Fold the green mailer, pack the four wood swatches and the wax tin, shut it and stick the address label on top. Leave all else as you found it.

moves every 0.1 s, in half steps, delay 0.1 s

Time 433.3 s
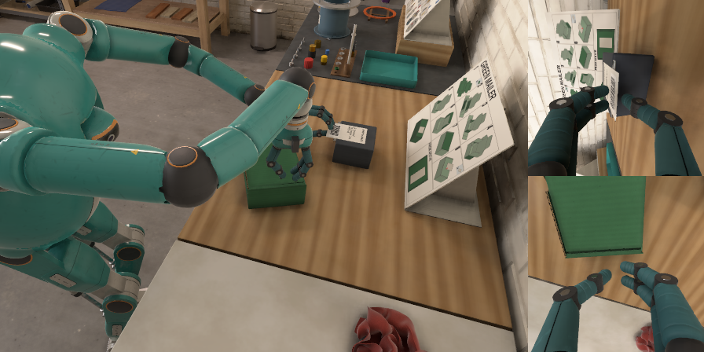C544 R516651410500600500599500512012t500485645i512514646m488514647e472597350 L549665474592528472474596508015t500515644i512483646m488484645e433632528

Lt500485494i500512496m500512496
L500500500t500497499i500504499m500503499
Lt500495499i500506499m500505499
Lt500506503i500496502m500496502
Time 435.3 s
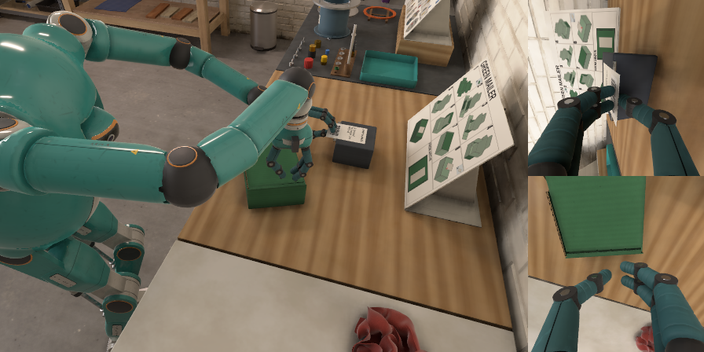C544 R516651410500600500599500512012t500485645i512514646m488514647e472597350 L551666473592528472474596508001t500508644i512491646m488491645e434633526

Lt500484492i500514494m500514494
Lt500477486i500520490m500519490
hold
Li500520490m500519490
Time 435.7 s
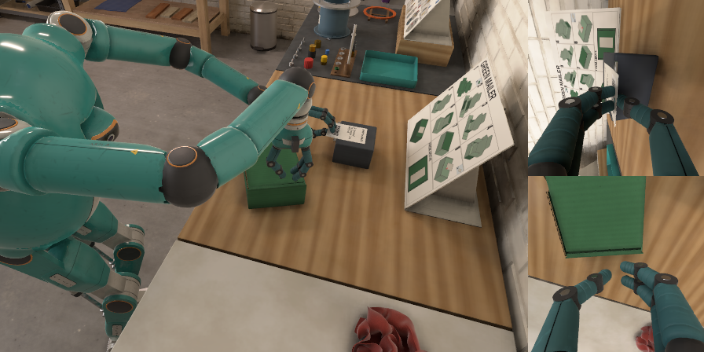C544 R516651409500600500599500512012t500485645i512514646m488514647e472597350 L551665473592527472474596508000t500506643i512492645m488492645e434633526

Lt500480488m500519491
hold
hold
L500500500500500504500t500484491i500516493m500516493
L500496500502500506500t500486493i500514494m500514494
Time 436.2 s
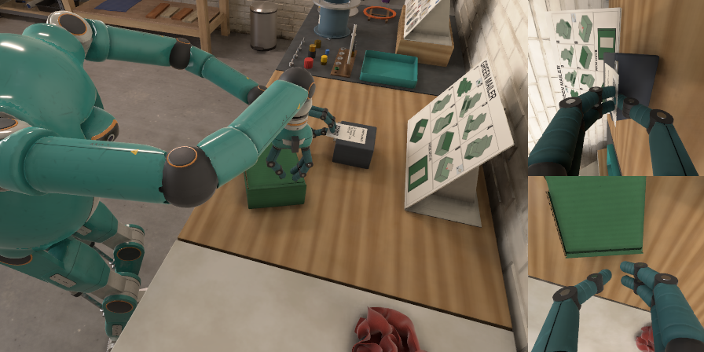C544 R516651410500600500599500512012t500485645i512514646m488514647e472597350 L552665473592528472474596508000t500505642i512493645m488493645e434633526

L502492500t500488494i500512495m500512495
L502488500502498504500t500489494i500511495m500511495
L504486500502500506500t500490495m500510496
L504484500502500506500i500509496m500509496
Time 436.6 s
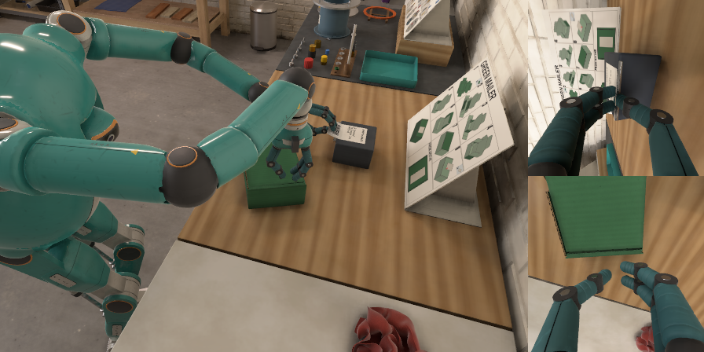C544 R516651410500600500599500512012t500485645i512514646m488514647e472597350 L552663473591531473470595509000t500506643i512493645m488493645e436629527

L504482500502500504500t500491496
L502484500502500504500
L502492500t500492496
Li500508496m500508496
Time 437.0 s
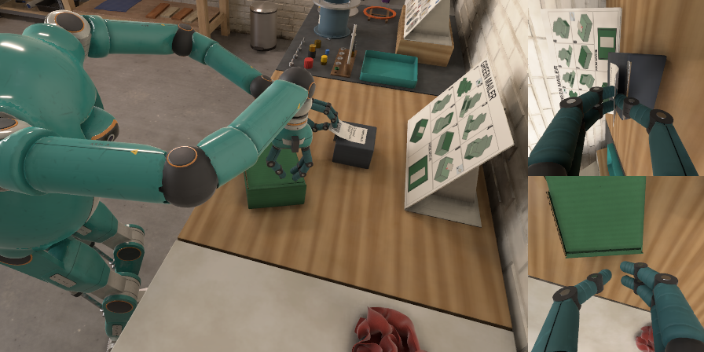C544 R516651410500600500599500512012t500485645i512514646m488514647e472597350 L553660473590534473467594510000t500506643i512493645m488493645e438622527

hold
hold
L504492500
L506486498
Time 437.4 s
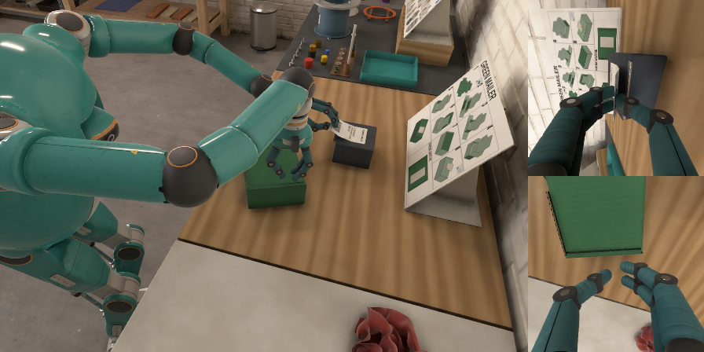C544 R516651410500600500599500512012t500485645i512514646m488514647e472597350 L553660473590534473467594510000t500506643i512493645m488493645e438621527

L506480498
L506480498
L504478498
L504478496e506474498
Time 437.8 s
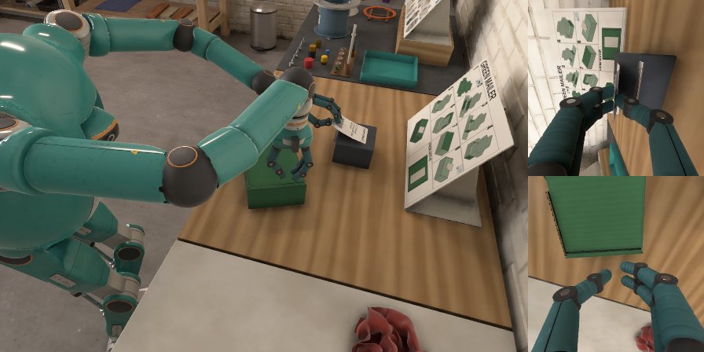C544 R516651410500600500599500512012t500485645i512514646m488514647e472597350 L554656473590534473467594510000t500506643i512493645m488493645e439618527

L504478498
L506476498
L502482500
L500478500498500496500
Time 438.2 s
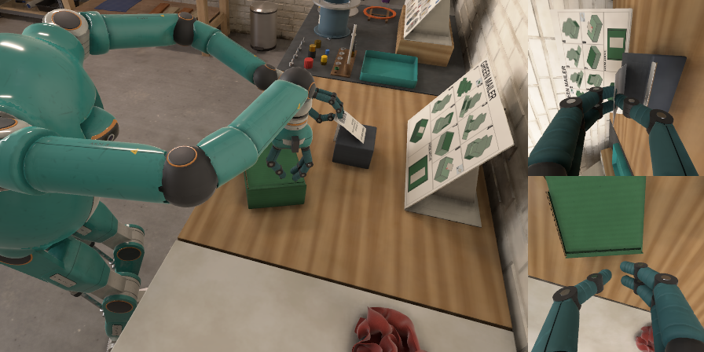C544 R516651410500600500599500512012t500485645i512514646m488514647e471597350 L555651472590534473467594510000t500506643i512493645m488493645e440614527

L494482502498500494500
L492484503497500492500
L490482503497500490500
L488486503499500492500
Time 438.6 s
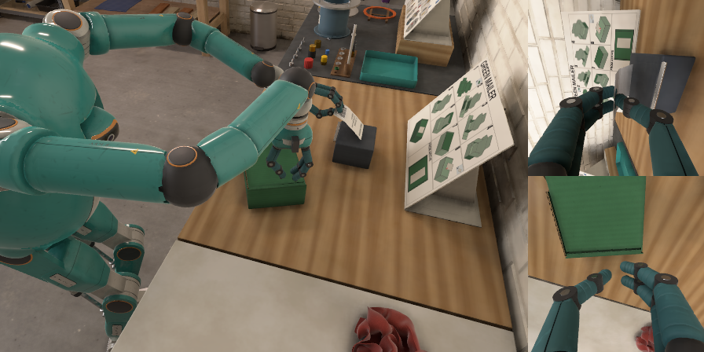C544 R516651410500600500599500512012t500485645i512514646m488514647e471597350 L554647473591529472472596508000t500506643i512493645m488493645e439614529

L492490503498500494500
hold
L500500500
hold
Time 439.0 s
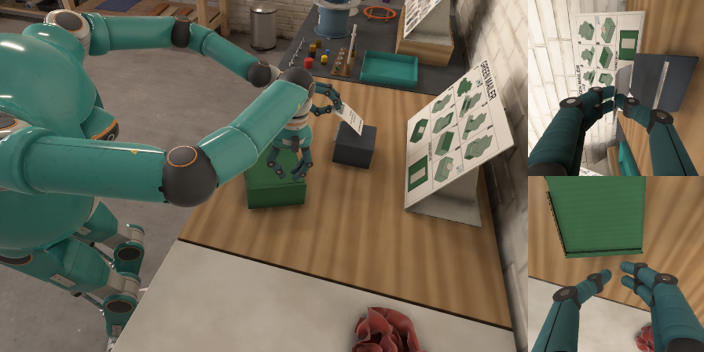C544 R516651410500600500599500512012t500485645i512514646m488514647e471597350 L552645473592526472475597508000t500506643i512493645m488493645e437617531

hold
hold
L492500495500498500500
L483500491500496500500
L473498488500494500500t500493497
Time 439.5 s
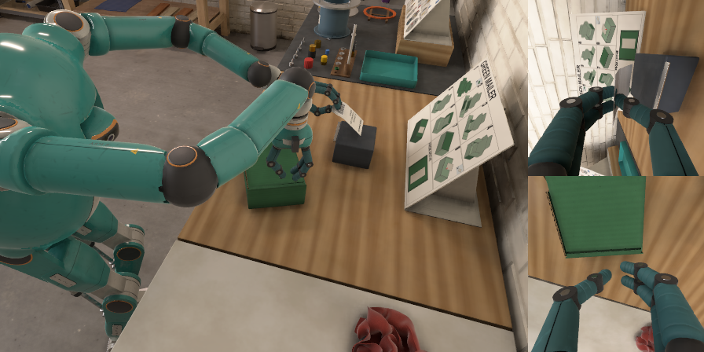C544 R516651410500600500599500512012t500485645i512514646m488514647e471597350 L552645473593526472475597508000t500506643i512493645m488493645e437617531

L467496484500492500500
L461496479500490500500
L458496473500490500500t500492496i500509496m500509496e496504504
L454496469500490500500
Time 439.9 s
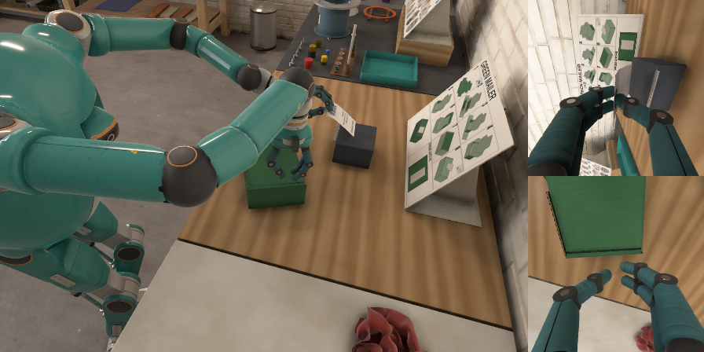C544 R516651410500600500599500512012t500485645i512514646m488514647e471597350 L545644470594526478475597506000t500506643i512493645m488493645e435620532

L454498467500488500500
L454502463500488500500
L458500461500488500500
L461498459500488500500
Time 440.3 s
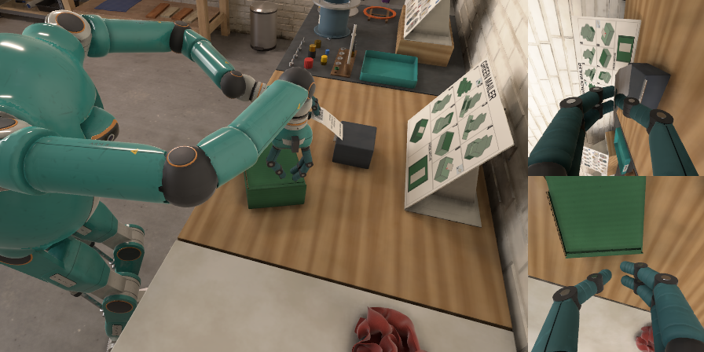C544 R516651410500600500599500512012t500485645i512514646m488514647e471597350 L535644463595526486474597504000t500506643i512493645m488493645e435623531

L461502457500488500500e516516471
L459504455500488500500e518516465
L459504453500488500500
L459502455500488500500
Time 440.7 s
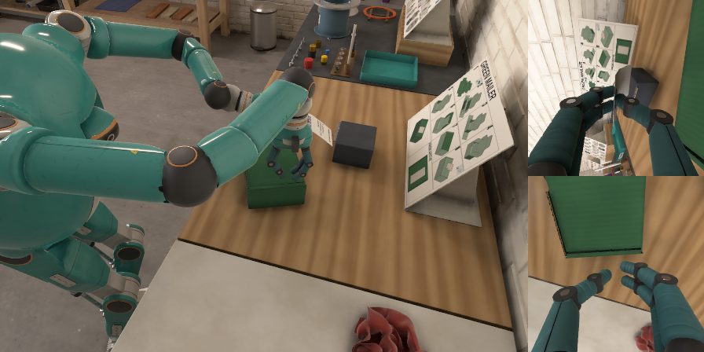C544 R516651410500600500599500512012t500485645i512514646m488514647e471597350 L526644454596526494474597501000t500506643i512493645m488493645e438626525

L457502457500488500500
L455502459500488500500
L455504461500488500500e517516453
L454506465500488500500
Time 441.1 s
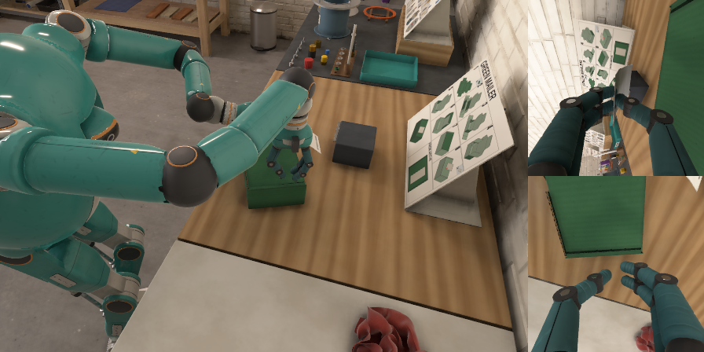C544 R516651410500600500599500512012t500485645i512514646m488514647e471597350 L516644446597526502474597499000t500506643i512493645m488493645e441632516

L454506467500490500500
L456508473500494500500
L461510479502494500500
L469508484
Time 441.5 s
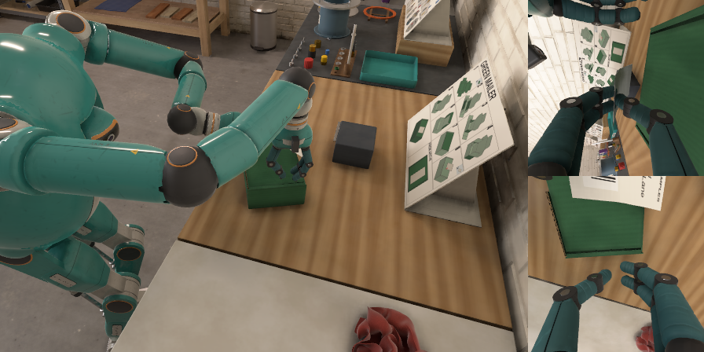C544 R516651409500600500599500512012t500485645i512514646m488514647e471597350 L506646439596526509474597497000t500506643i512493645m488493645e443636508

L475506486500496500500e503506480
L479504491e503502486
L484504495500498500500
L490504497
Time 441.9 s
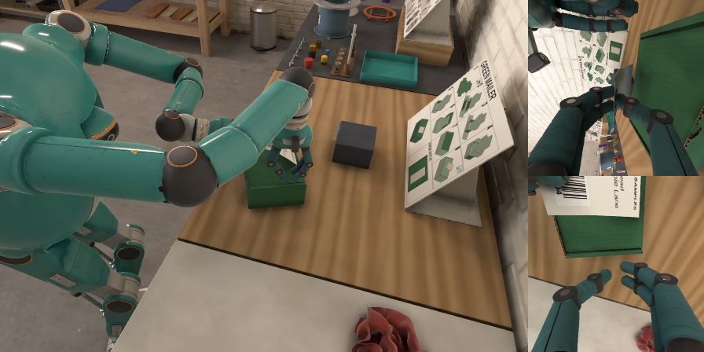C544 R516651410500600500599500512012t500485645i512514646m488514647e471597350 L500647436596526512474597497000t500506643i512493645m488493645e443638504

hold
hold
hold
L502506500
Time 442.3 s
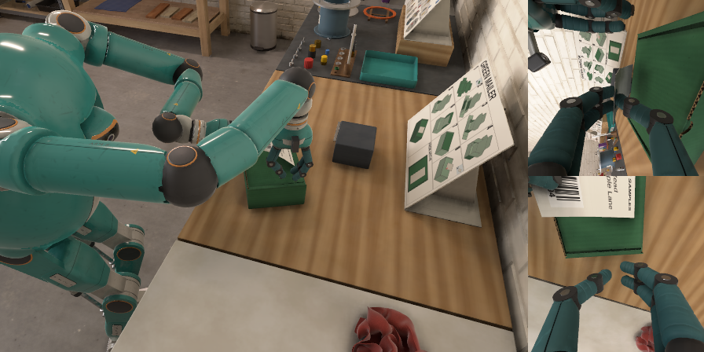C544 R516651410500600500599500512012t500485645i512514646m488514647e471597350 L499648436596526512474597497000t500506643i512493645m488493645e443638503

R500500502m500499500 L500512498
R501502508 L500516498
R503502516 L498516500
R504502524t500504499i500498499m500497499 L496516500500500504500
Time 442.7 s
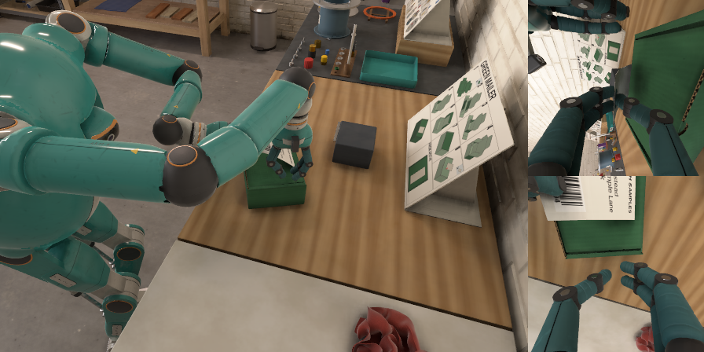C544 R516651410500600500599500512012t500485645i512514646m488514647e472597351 L499650435596526512474597497000t500506643i512493645m488493645e442640503

R506504530t500502500i500498500m500498500 L494514500499500508500
R504506536t500504499i500497499m500497499 L492514499497500512500
R501508540t500501500i500498500m500499500 L490516499497500514500
R499508542500498500500t500502499m500498499e503498540 L490516499499500514500
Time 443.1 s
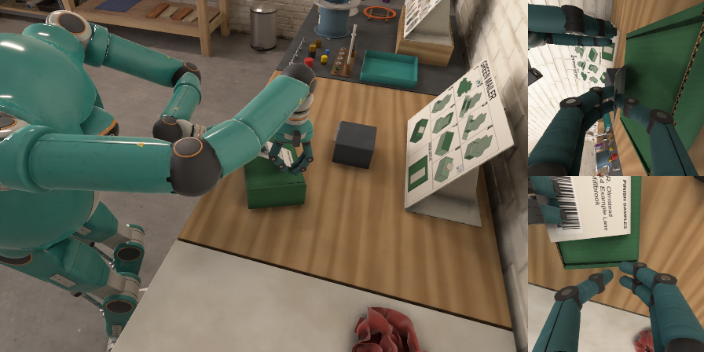C544 R517652416500600500599500512007t500488645i512512646m488512646e473597357 L498653435594531512469595496000t500506643i512493645m488493645e441641503

R499510542t500506498i500496499m500495498e501498540 L492516499499500514500
R499512542t500501500i500500501m500499500 L494516500497500514500
R501512540t500504499i500497499m500497499 L494516500497500514500
R499516540t500498501i500501500m500502501 L494514498499500512500
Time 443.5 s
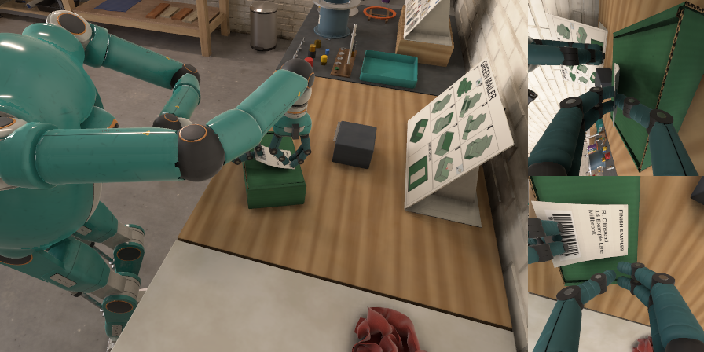C544 R517654425500600500599500513000t500492644i512510646m488508645e473598366 L496657435591541512460591495000t500506643i512493645m488493645e441642502

R497518538t500504499i500496499m500497499 L496510498499500510500e504496498
R498518534t500499501i500501501m500501501
R498516528t500504498i500497499m500497499
R497512522t500501502i500497501m500498501
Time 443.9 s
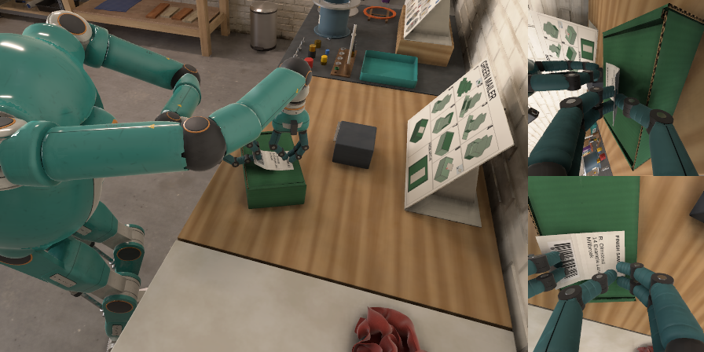C544 R517657434500600500599500513000t500493644i512508645m488508645e473600374 L495659435587547511453588494000t500506643i512493645m488493645e441642502

R497510514
R497506508t500501502m500498501
Rt500504498i500496499m500497499
Rt500515492i500488495m500488495
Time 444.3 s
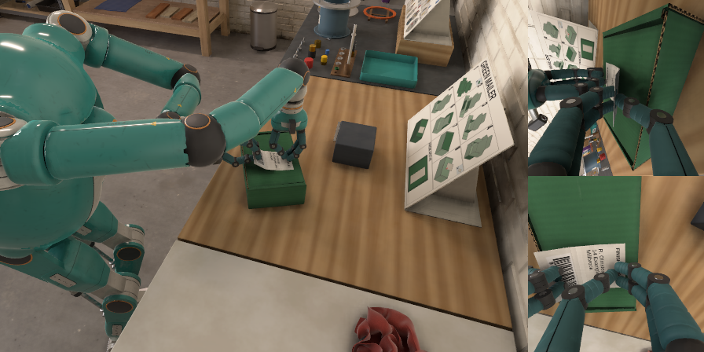C544 R516660437500600500599500513000t500494646i512506647m488506646e472601377 L495659435587547511453588494000t500506643i512493645m488493645e441642502

Rt500524485i500480490m500481490
Rt500525483i500479488m500479488
R502506502t500523484i500481489m500481489
R504514504t500522485
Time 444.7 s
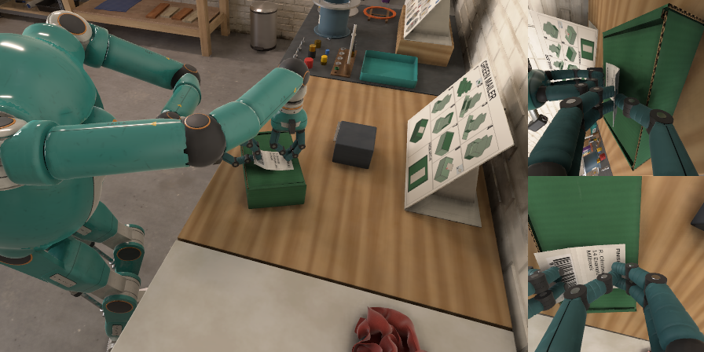C544 R516660437500600500599500513000t500499643i512502645m488502645e472601377 L495659435587547511453588494000t500506643i512493645m488493645e441642502

R502514502
hold
R500504500
R500506500
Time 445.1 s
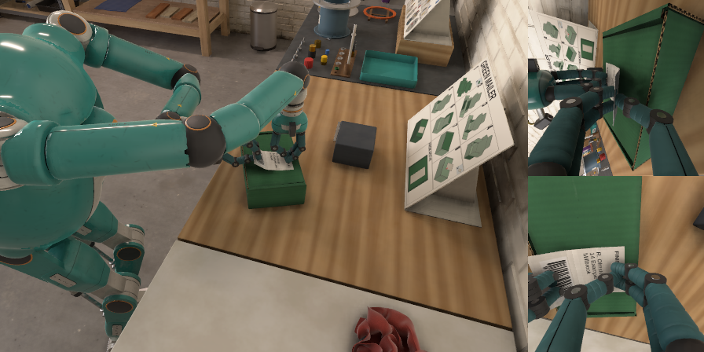C544 R517662438500600500599500513000t500501642i512501645m488502644e472602378 L495659435587547511453588494000t500506643i512493645m488493645e441642502

Lt500492497m500510495
hold
hold
L500498500t500496498i500505498m500505498
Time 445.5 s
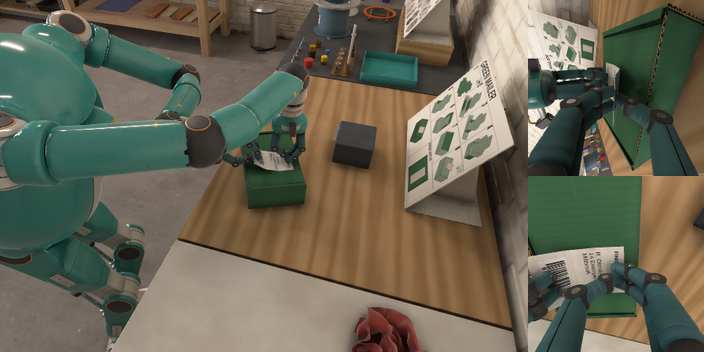C544 R517662438500600500599500513000t500501642i512501644m488501644e472603378 L495659435587547511453588494000t500506643i512493645m488493645e441642502

L500496500t500500499i500501500m500501500
L500496500t500501500i500499500m500499500
L498496502
L492496499t500501500i500498500m500498500
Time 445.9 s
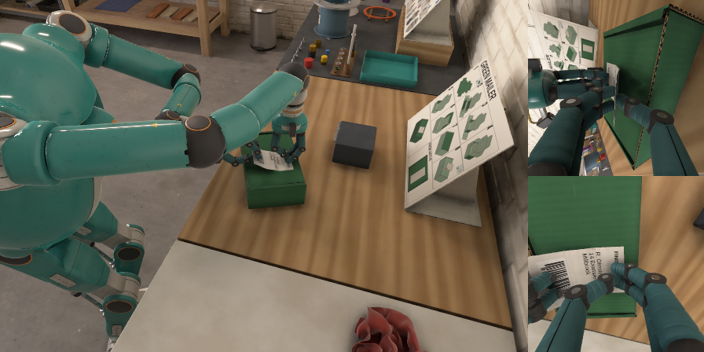C544 R517662438500600500599500513000t500501642i512501644m488501644e472603378 L495659435587547511453588494000t500507643i512493646m488493646e441642502

L486496499t500500499i500500499m500500499
L478498495t500508500i500492500m500492500
Rm500483491 L472498494t500511501i500492501m500492501
L468498494t500512501i500492501m500492501
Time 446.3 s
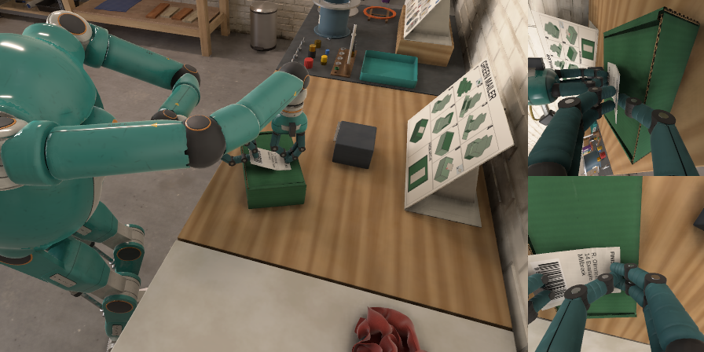C544 R517662438500600500599500513000t500501642i512500644m488501644e472603378 L493658435587547511453588494002t500510644i512491645m488491645e441643502

L466496498t500510501i500495501m500495501
L478496499
Lt500504501
L500500500t500501501
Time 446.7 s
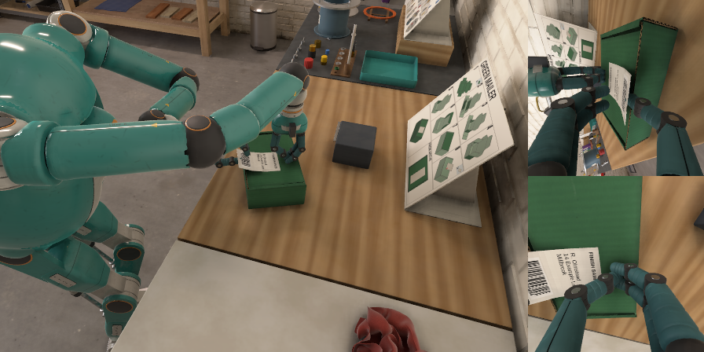C544 R517662438500600500599500513000t500501642i512500644m488501644e472603378 L486657434588547511453588494023t500523645i512483646m488483646e440645501

Lt500499501
hold
R500500500t500520487i500484491 Lt500501500i500503501m500503501
R500488502t500513492i500490494m500489494 Lt500497499i500501500m500501500
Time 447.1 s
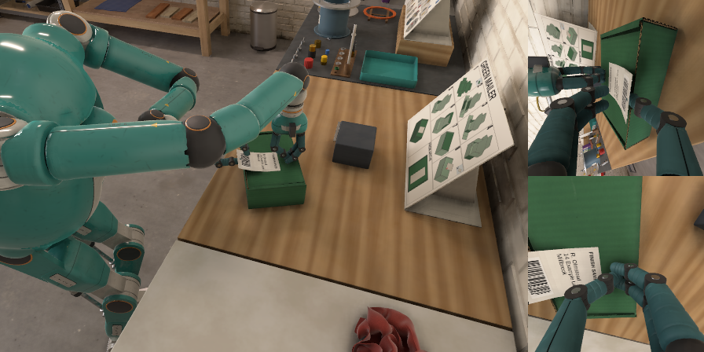C544 R517662438500600500599500513000t500501642i512500644m488501644e472603378 L486657434587547511453588494024t500523646i512482646m488482646e440645500

R502476502t500500499i500500499m500500499 Lt500492498i500504499m500504499
R504468502t500488503i500510502m500509502 Lt500487496i500507497m500507497
R502468502t500490503i500508502m500507502
R502468502t500488503i500510502m500509502 Lt500492496i500506497m500506497
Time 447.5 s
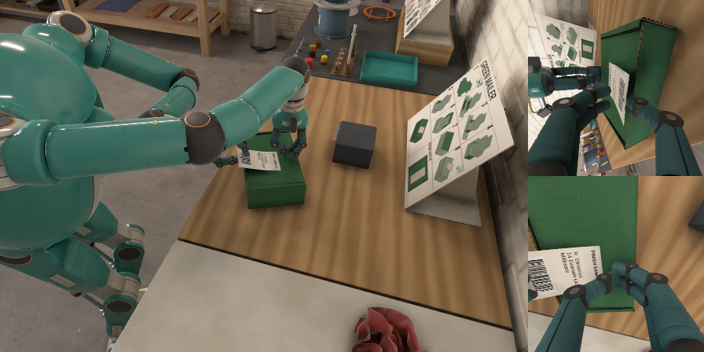C544 R517658438500600500599500513000t500498643i512503645m488504645e472601379 L486657434587547511453588494013t500517644i512486646m488486646e440645500

R502470502i500506501 Lt500495497i500504498m500504498
R502480502 Lt500493498i500506499m500506499
Lt500495499
hold
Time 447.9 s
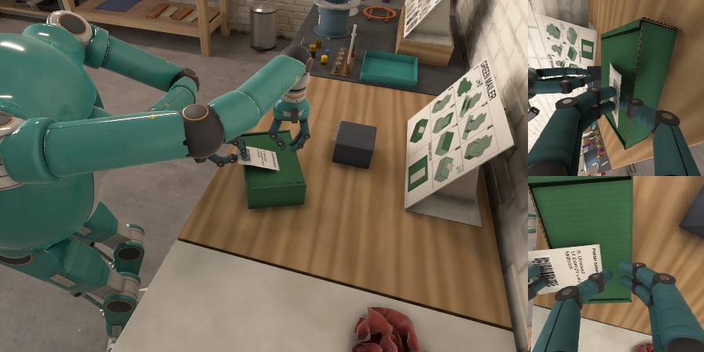C544 R517652438500600500599500513009t500487646i512512647m488512647e472598380 L486657434587547511453588494000t500508640i512492643m488492643e440645500

Lt500495499i500506499m500506499
Li500506498m500506498
Lt500494498i500506498
Lt500493497i500507497m500507497
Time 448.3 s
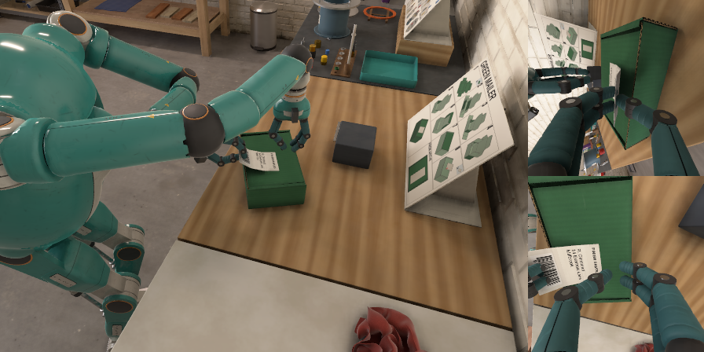C544 R518652438500600500599500513010t500486646i512513647m488513647e472598380 L486657434587547511453588494000t500508642i512494644m488494644e440645500

L502494500501500492500
L506488500501500484500
L508484501503500478500t500493497e508488503
L510480501504500474500e508484503
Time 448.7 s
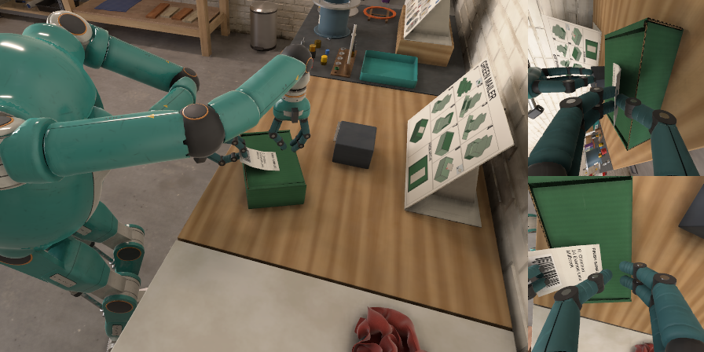C544 R518652438500600500599500513010t500486646i512513647m488513647e472598380 L487656434590542511458591495000t500507642i512494644m488494644e440644501

L512480501504500474500e506488502
L514482501504500476500e506490500
L520486503503500482500
L526488504503500486500
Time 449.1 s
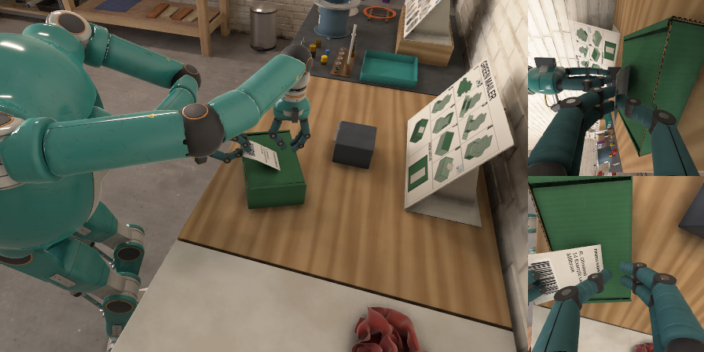C544 R518652438500600500599500513010t500486646i512513647m488513647e472598380 L489651434596524512476597497000t500507642i512494644m488494644e442642501

L528494506501500492500
L528498504
L526500504
L522502503
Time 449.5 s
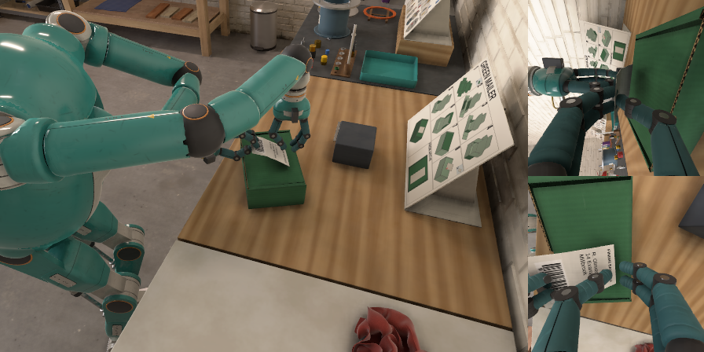C544 R518652438500600500599500513010t500486646i512513647m488513647e472598380 L495650435598518513482598498000t500507642i512494644m488494644e442640502

L512502503
hold
hold
R498500498 L500506498
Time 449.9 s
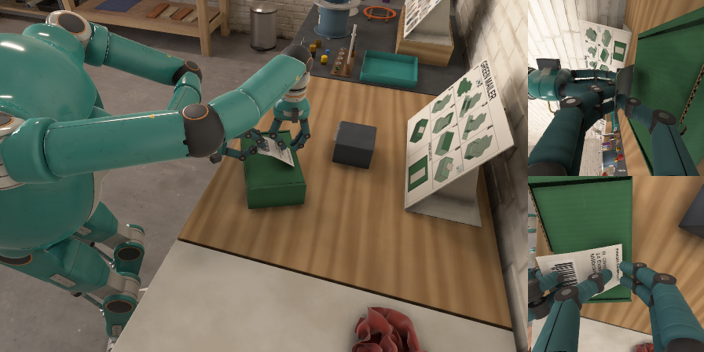C544 R518652438500600500599500513010t500486646i512513647m488513647e472598380 L498650436598518513482598498000t500507642i512494644m488494644e442640503

R498502496 L502514498
R498504496 L502516498500500504500
R498504500 L498514500499500508500e500498500
R498506500 L494512502497500514500e502496502
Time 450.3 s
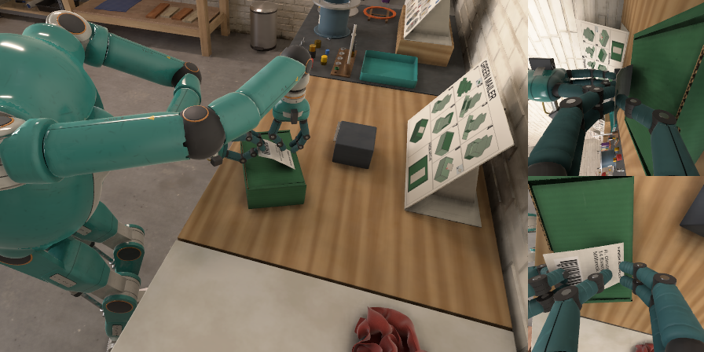C544 R517653438500600500599500513010t500486646i512513647m488513647e472598379 L498652435597520513480598498000t500507642i512494644m488494644e442641502

R496510500e500498496 L492512501497500520500
R494514498 L492516499496500524500
R494510500 L494514498496500524500
R492518497 L494514498499500522500
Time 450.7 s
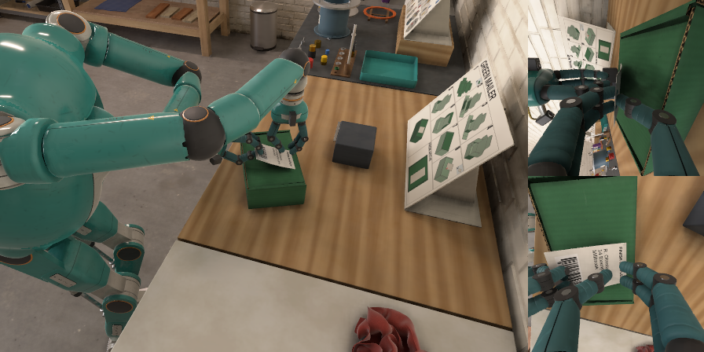C544 R516655438500600500599500513010t500486646i512513647m488513647e472598378 L497656435593534512466594495000t500507642i512494644m488494644e442640503

R494518500 L496512500499500518500
R496516500 L496512500497500514500
R496516500 L496510500497500510500
R498516498 L498506500500500506500
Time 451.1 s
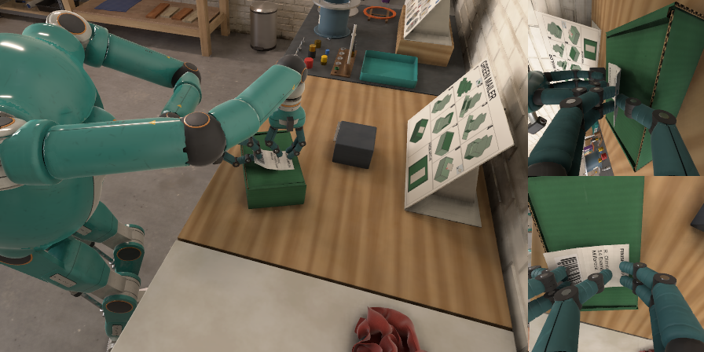C544 R515658437500600500599500513010t500486646i512513647m488513647e472600377 L496659435588546511455589494000t500507642i512494644m488494644e441641502

R500516498
R500512500
R500508500
R502506500
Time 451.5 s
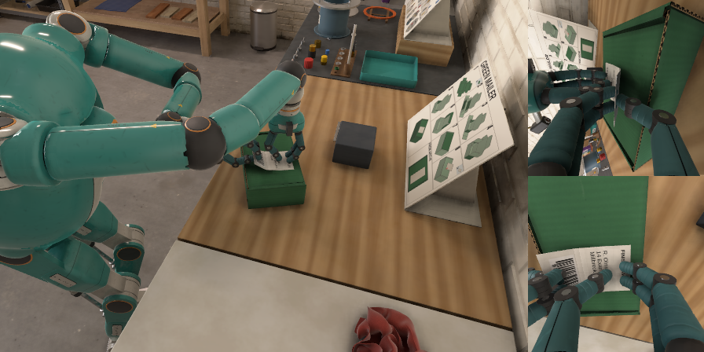C544 R515661437500600500599500513009t500486646i512513647m488513647e472602376 L496659435587547511453588494000t500507642i512494644m488494644e441641502

R502506500
Rm500501500
L500500500
Rm500502501
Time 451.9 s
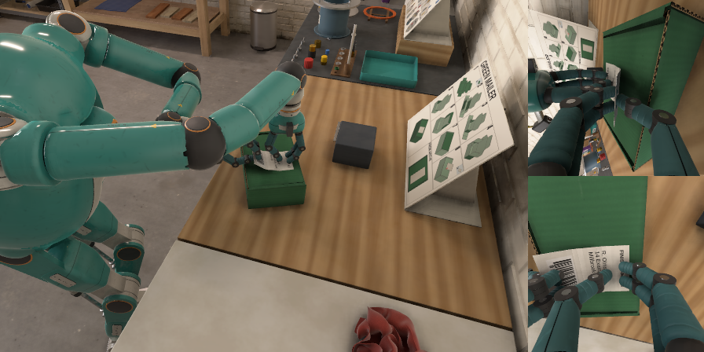C544 R515662437500600500599500513009t500486646i512512646m488512646e472602376 L496659435587547511453588494000t500507642i512494644m488494644e441641502

Ri500502501
Rm500503501 Lt500494498i500505498m500505498
L500498500t500496499i500503499m500503499
L500496500t500498500i500502500m500502500
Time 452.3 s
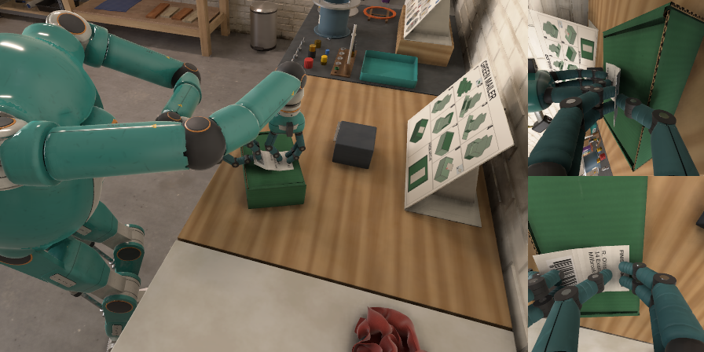C544 R515662437500600500599500513009t500486646i512512646m488512646e472602376 L496659435587547511453588494000t500507642i512494644m488494644e441641502

Ri500503501m500503501 L498496500t500499500i500501500m500501500
L496496500t500500499i500501499m500501499
Rm500504501 L494496502t500501499i500499499m500499499
L490498499t500499499i500501499m500501499
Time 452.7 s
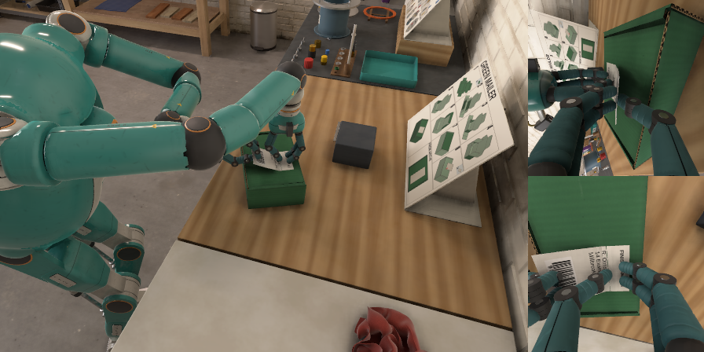C544 R515662437500600500599500513009t500486646i512512646m488512646e472602376 L495658435587547512453588494000t500509643i512494645m488494645e441641502

L482498499t500499499i500499500m500499500
Ri500503502m500504502 L478498497t500502499i500497500m500497500
L484500497
Rm500501501
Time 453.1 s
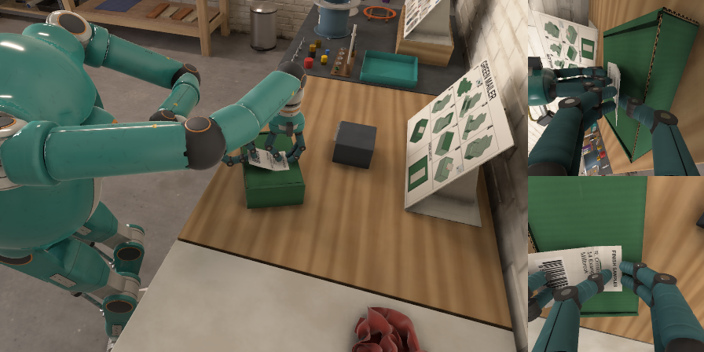C544 R515662437500600500599500513010t500486646i512513647m488514647e472602376 L492658435587547511453588494001t500510642i512492644m488492644e441642502

hold
hold
hold
hold
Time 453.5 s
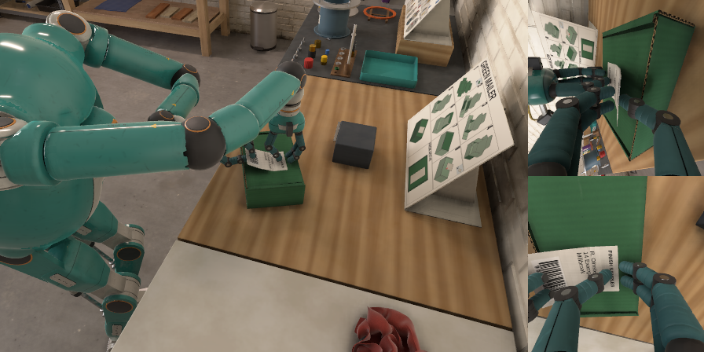C544 R515662437500600500599500513010t500486646i512513647m488514647e472602376 L491658435587547511453588494004t500511642i512491644m488491644e441642502

hold
L502500498
hold
Ri500503500
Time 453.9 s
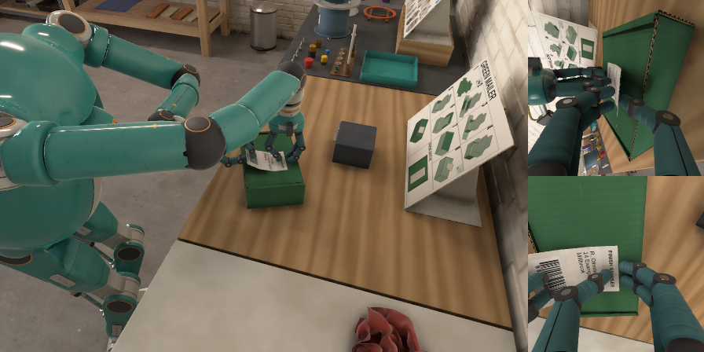C544 R515662437500600500599500513010t500486646i512513647m488514647e472602376 L492658435587547512453588494004t500511642i512491644m488491644e441642502

Rm500501500
Rm500500501
R500502500m500500501 Lt500506503i500496502m500496502
R500494500 L502502500t500503502i500499501m500499501
